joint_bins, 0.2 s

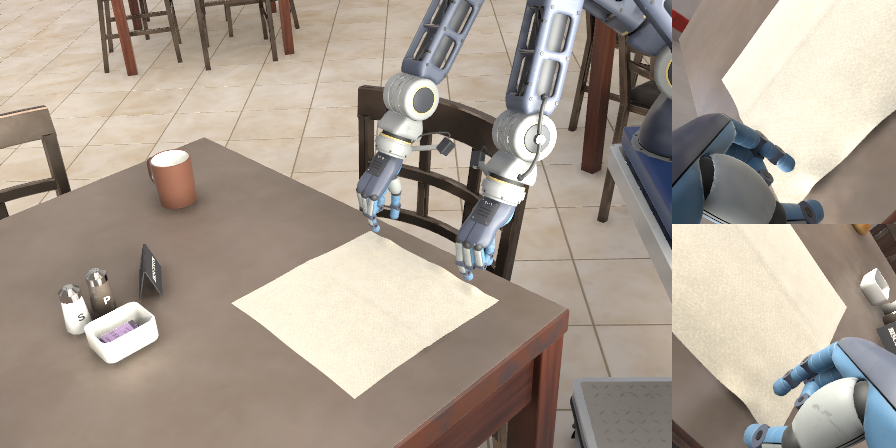R joints 20 50 36 106 -36 9 -13, 720 -17 801, -7 -8 -99, 69 72 -11, 18, tips 13 18 105, 13 61 106, 5 36 62, -8 33 56. L joints -43 38 -37 139 35 -9 25, 571 132 801, -8 -8 -99, -69 -72 11, 18, tips 13 -18 104, 13 -61 105, 5 -36 62, -8 -33 55. Torso joints 482. Camera 656 1148 1501, 11 -85 -52, -99 -8 -8

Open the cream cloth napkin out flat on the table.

125 131 126 127 129 112 130 58 128 128 128 128 128 128 128 128 128 128 128 128 131 133 128 128 126 112 128 56 128 128 128 128 128 128 128 128 128 128 128 128 128
